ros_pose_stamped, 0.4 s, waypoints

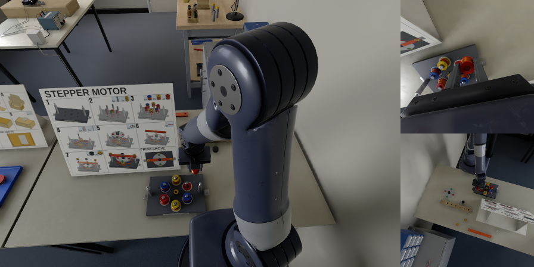R 334 149 112, -1 -1 -100, 1 -100 1, 30. Base. Head -3 53. Camera 15 150 758, 60 -4 -80, -6 -100 0
pose: {position: {x: 0.3341, y: 0.1494, z: 0.1116}, orientation: {x: 1.000, y: 0.003, z: -0.003, w: 0.004}}
gripper: {position: 0.0300}
base: {forward: 0.0000, left: 0.0000, turn_left: 0.000}
head: {pan: -0.061, tilt: 0.924}

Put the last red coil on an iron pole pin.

pose: {position: {x: 0.2980, y: 0.1880, z: 0.1012}, orientation: {x: 1.000, y: 0.003, z: -0.006, w: 0.001}}
gripper: {position: 0.0202}
base: {forward: 0.0001, left: 0.0000, turn_left: 0.000}
head: {pan: -0.059, tilt: 0.924}
